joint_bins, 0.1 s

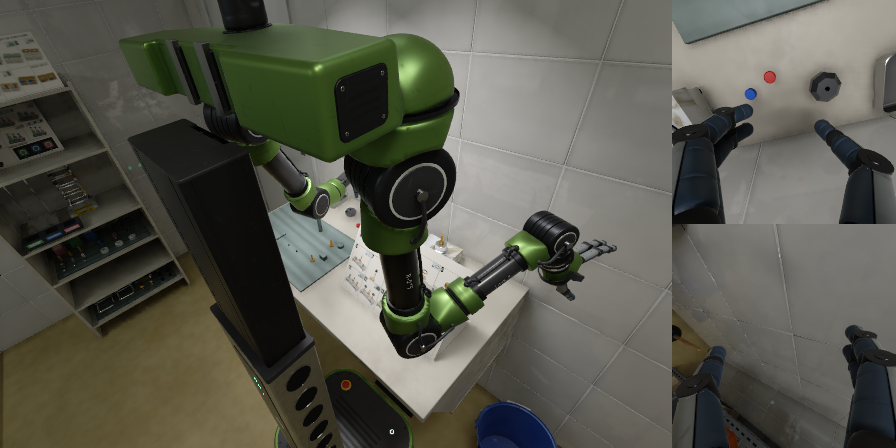R joints 24 -1 120 -6 -99 -5, 539 -436 294, 78 -37 -50, 51 -9 86, 126, tips 0 -75 146, 12 74 147, -12 74 147. L joints 14 20 72 -35 -70 -119, 603 408 122, 0 1 -100, 36 93 1, 68, tips 0 43 145, 12 -42 146, -12 -42 147. Torso joints 770. Base. Camera -224 -471 939, 48 63 -61, 73 -67 -12

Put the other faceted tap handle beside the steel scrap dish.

128 128 128 128 128 128 255 128 128 128 128 128 128 128 128 128 119 125 136 127 119 131 138 128 128 128 128 128 128 128 128 128 128 128 128 128
